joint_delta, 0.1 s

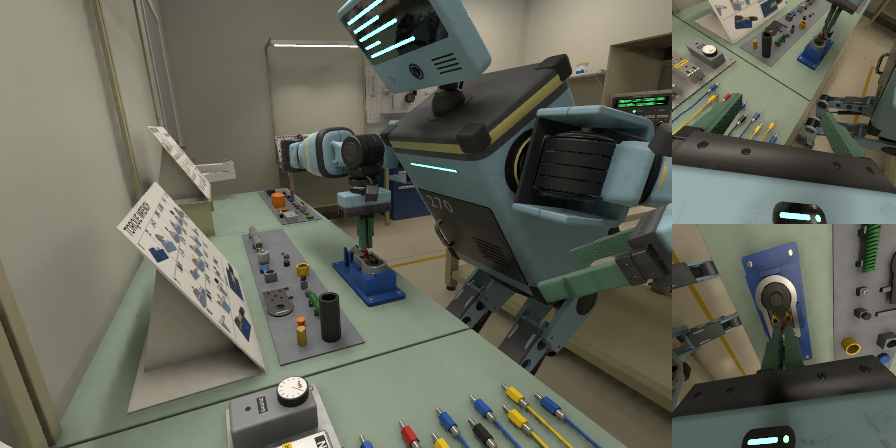R joints 123 18 -84 127 -86 94 19, 331 -30 99, 0 0 -100, 100 0 0, 5. L joints 135 127 -88 128 141 -78 -64, 274 405 195, 34 -75 -58, -91 -41 0, 110. Torso joints 327. Base. Camera 631 651 368, -31 -91 -28, -94 34 -6

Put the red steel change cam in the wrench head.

R498500498500497499500496 B500500500
